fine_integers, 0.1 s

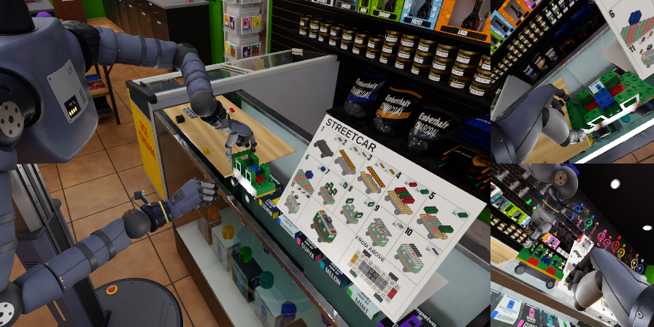R 450 -49 74, 78 37 -50, 45 21 87, 0, tips 21 43 80, 18 44 123, 6 43 74, -10 40 66, -22 39 60. L 522 131 85, 2 -2 -100, -89 -46 -1, 38, tips 15 -11 124, 15 -83 125, 6 -45 63, -10 -43 56, -22 -42 51. Base. Camera 511 -748 674, 2 82 -58, 100 -3 0
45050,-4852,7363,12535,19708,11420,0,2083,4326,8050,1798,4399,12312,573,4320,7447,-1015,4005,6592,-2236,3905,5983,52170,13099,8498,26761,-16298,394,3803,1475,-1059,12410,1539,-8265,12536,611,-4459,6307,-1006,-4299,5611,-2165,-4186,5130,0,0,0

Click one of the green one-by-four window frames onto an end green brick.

45089,-4831,7345,12535,19710,11416,0,2113,4466,7988,1783,4515,12324,572,4321,7439,-1023,4014,6562,-2231,3907,5976,52178,13099,8535,26754,-16286,370,2343,1675,-2909,12160,1689,-6415,12236,611,-4410,6346,-997,-4249,5603,-2128,-4114,5114,8,0,-3
